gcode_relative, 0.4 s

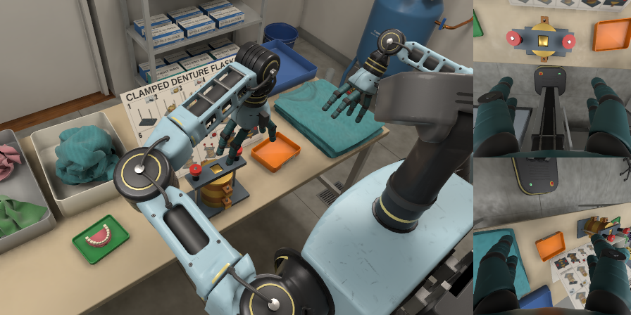R 385 -369 234, 2 48 -88, 12 87 48, 112, tips 19 -66 131, 19 66 131, -19 66 131, -19 -66 131. L 411 -26 286, 0 0 -100, 0 -100 0, 112, tips 19 66 131, 19 -66 131, -19 -66 131, -19 66 131. Base. Camera -21 401 900, 50 -46 -74, -62 -78 7

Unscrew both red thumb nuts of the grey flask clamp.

T1 G91 G1 X41.1 Y96.3 Z52.7 A-9.3 B1.9 C9.1 S111.7
